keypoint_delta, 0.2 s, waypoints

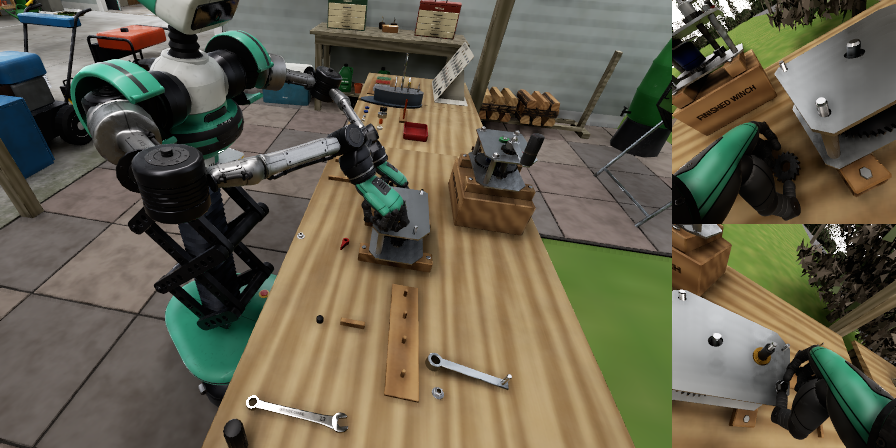R 131 484 598, 0 100 0, 88 0 -47, 8, tips 18 31 107, 18 64 108, 6 44 65, -10 42 58, -22 41 53. L 197 589 838, -4 98 -20, -98 0 19, 30, tips 16 -15 108, 16 -79 108, 6 -43 75, -10 -40 66, -21 -39 60. Base. Camera 1447, 3 62 78, 100 -5 0

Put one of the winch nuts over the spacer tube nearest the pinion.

R499500500496501501504501497t493499500i507500500m500500502r500500502l501500501 L500499500495501501504501499t500500500i500501500m500500500r500500500l501500500 B500500500
